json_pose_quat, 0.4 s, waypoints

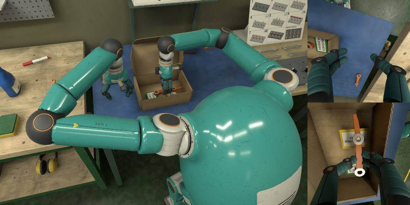R 384 66 919, -12 2 -99, -98 18 12, 10, tips 0 -13 145, 12 14 146, -12 14 147. L 381 293 992, 5 1 -100, 2 100 1, 56, tips 0 37 145, 12 -36 146, -12 -35 146. Base. Camera -157 410 1608, 55 -29 -78, -44 -90 3
{"right": {"position": [0.384, 0.066, 0.919], "rotation": [0.042, 0.639, -0.767, -0.045], "gripper": 0.010, "thumb": [0.000, -0.013, 0.145], "index": [0.012, 0.014, 0.146], "middle": [-0.012, 0.014, 0.147]}, "left": {"position": [0.381, 0.293, 0.992], "rotation": [0.025, 0.008, 1.000, 0.004], "gripper": 0.056, "thumb": [0.000, 0.037, 0.145], "index": [0.012, -0.036, 0.146], "middle": [-0.012, -0.035, 0.146]}, "base": [0.000, 0.000, 0.000]}

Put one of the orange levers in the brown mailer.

{"right": {"position": [0.386, 0.065, 0.893], "rotation": [0.038, 0.638, -0.768, -0.045], "gripper": 0.000, "thumb": [0.000, 0.011, 0.132], "index": [0.012, -0.006, 0.137], "middle": [-0.012, -0.007, 0.137]}, "left": {"gripper": 0.055, "middle": [-0.012, -0.036, 0.147]}}
